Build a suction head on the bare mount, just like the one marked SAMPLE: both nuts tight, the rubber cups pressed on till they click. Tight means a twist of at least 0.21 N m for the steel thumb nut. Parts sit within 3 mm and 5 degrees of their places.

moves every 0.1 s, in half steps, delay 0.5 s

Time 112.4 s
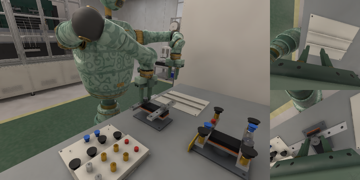C523 R516578400499600500562500578039e468493357 L566565457501600500573499431037e579499528

R498498499500508500500
R500498500500548500500
R500498500500592500500
R500498500500610500500
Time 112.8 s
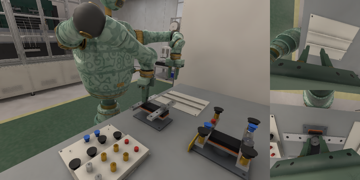C523 R516578400499600500542500591027e468492357 L566565457501600500573499431037e579499528

R500498500500612500500
R498498499500614500500
R498498499502614501500
R500498500502614501500
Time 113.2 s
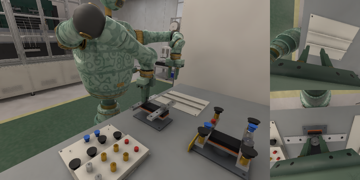C523 R516578400499600500571501570027e468493357 L566565457501600500573499431037e579499528

R500498500500614500500
R500498500500614500500
R500498500502614501500e490532492
R500498500502612501500
